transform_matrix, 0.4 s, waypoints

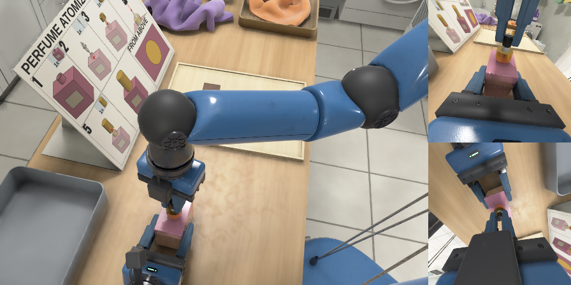R 552 103 120, 1 0 -100, 99 -13 1, 14. L 551 121 44, 4 -97 -24, -100 -5 0, 56. Base. Camera 423 382 703, 13 -58 -80, -96 -29 5
right matrix: 0.132 0.991 0.006 0.552 0.991 -0.132 0.001 0.103 0.002 0.006 -1.000 0.120; gripper: 0.014
left matrix: 0.013 -0.999 0.043 0.551 -0.241 -0.045 -0.970 0.121 0.971 0.002 -0.241 0.044; gripper: 0.056
base: 0.000 0.000 0.000

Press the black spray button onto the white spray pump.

right matrix: 0.131 0.991 0.007 0.552 0.991 -0.131 0.001 0.103 0.002 0.006 -1.000 0.119; gripper: 0.029
left matrix: 0.015 -0.999 0.045 0.551 -0.241 -0.047 -0.969 0.121 0.970 0.003 -0.241 0.043; gripper: 0.050
